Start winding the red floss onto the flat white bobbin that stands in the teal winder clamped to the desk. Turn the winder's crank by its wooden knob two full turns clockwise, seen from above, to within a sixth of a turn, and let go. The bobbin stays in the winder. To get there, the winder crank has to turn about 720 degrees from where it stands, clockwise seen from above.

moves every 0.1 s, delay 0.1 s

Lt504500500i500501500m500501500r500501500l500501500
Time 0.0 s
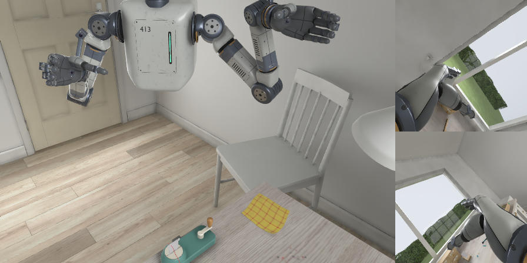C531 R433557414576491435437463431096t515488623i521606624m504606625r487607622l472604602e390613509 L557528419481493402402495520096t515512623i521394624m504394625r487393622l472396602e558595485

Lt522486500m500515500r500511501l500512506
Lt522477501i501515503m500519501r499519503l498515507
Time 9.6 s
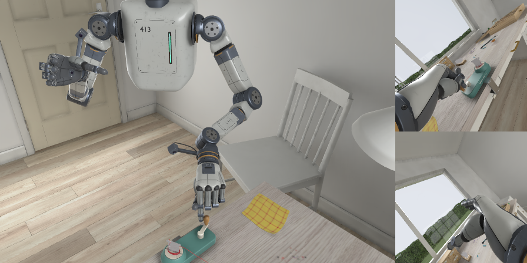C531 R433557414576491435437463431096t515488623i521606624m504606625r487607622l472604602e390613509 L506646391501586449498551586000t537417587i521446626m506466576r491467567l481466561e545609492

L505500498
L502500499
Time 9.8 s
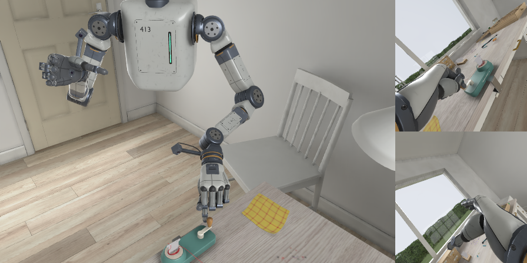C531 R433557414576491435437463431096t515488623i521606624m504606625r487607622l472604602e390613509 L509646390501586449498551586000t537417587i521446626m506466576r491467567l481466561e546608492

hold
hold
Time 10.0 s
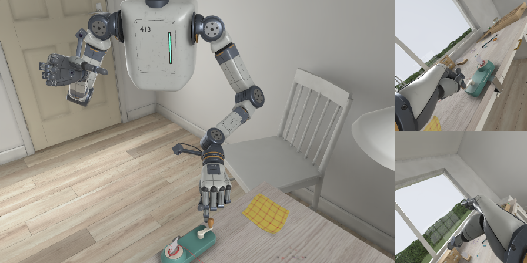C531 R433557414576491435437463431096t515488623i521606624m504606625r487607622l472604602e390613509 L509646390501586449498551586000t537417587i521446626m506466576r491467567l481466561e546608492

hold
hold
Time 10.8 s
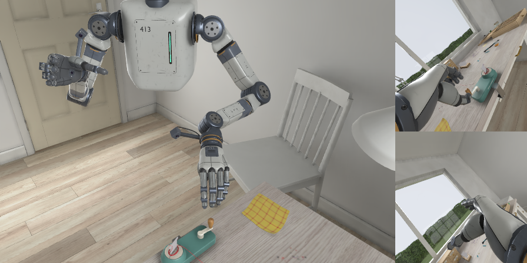C531 R433557414576491435437463431096t515488623i521606624m504606625r487607622l472604602e390613509 L507632395501586449498551586062t520487626i522408627m504412626r487415622l473421610e552604492

L502459519t498508498m500493499r501492499l500491496
L502465520
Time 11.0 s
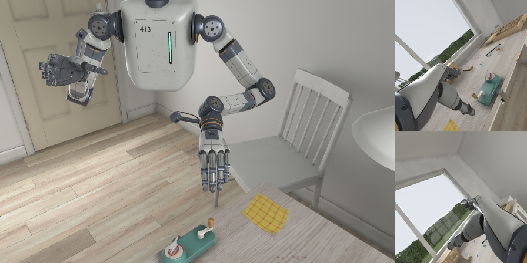C531 R433557414576491435437463431096t515488623i521606624m504606625r487607622l472604602e390613509 L507621399501586449498551586096t516510624i521396625m504397626r487396622l472402605e556600492

L502475516l499496498
L501484511l500499499
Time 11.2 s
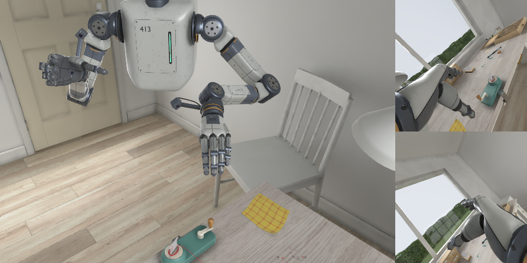C531 R433557414576491435437463431096t515488623i521606624m504606625r487607622l472604602e390613509 L508613403501586449498551586096t515512623i521396625m504394625r488393622l472397603e559597492

L501492505l500499500
hold
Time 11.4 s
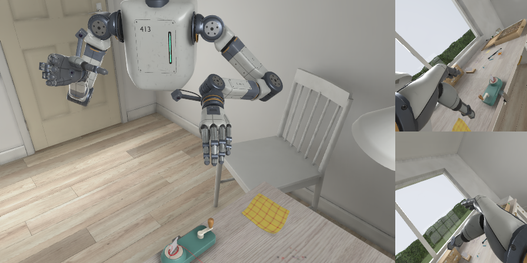C531 R433557414576491435437463431096t515488623i521606624m504606625r487607622l472604602e390613509 L508610406501586449498551586096t515512623i521396625m504394625r488393622l472396602e560596492

hold
L500501500
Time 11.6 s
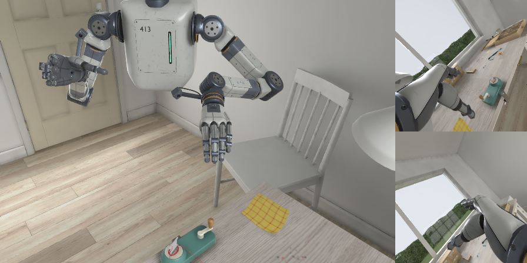C531 R433557414576491435437463431096t515488623i521606624m504606625r487607622l472604602e390613509 L508609406501586449498551586096t515512623i521396625m504394625r488393622l472395602e561596492

hold
hold
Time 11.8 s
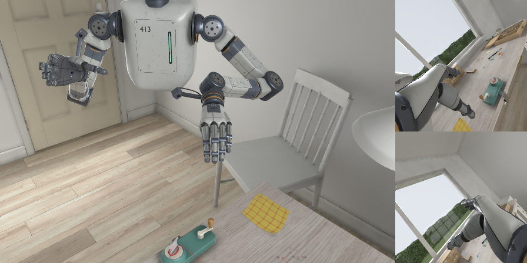C531 R433557414576491435437463431096t515488623i521606624m504606625r487607622l472604602e390613509 L508609406501586449498551586096t515512623i521396625m504394625r488393622l472395602e561596492

hold
hold
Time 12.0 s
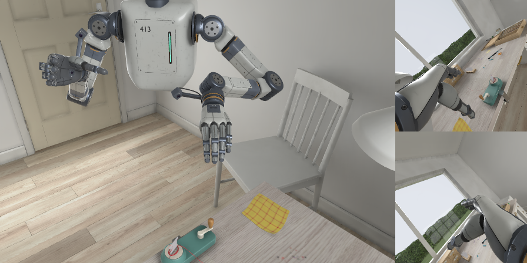C531 R433557414576491435437463431096t515488623i521606624m504606625r487607622l472604602e390613509 L508609406501586449498551586096t515512623i521396625m504394625r488393622l472395602e561596492

hold
hold
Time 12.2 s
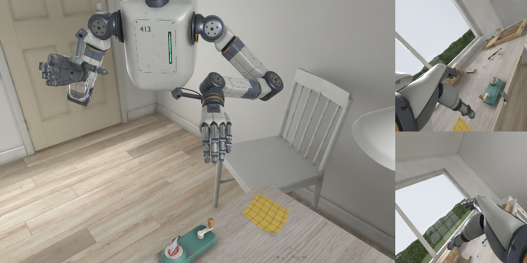C531 R433557414576491435437463431096t515488623i521606624m504606625r487607622l472604602e390613509 L508609406501586449498551586096t515512623i521396625m504394625r488393622l472395602e561596492

done
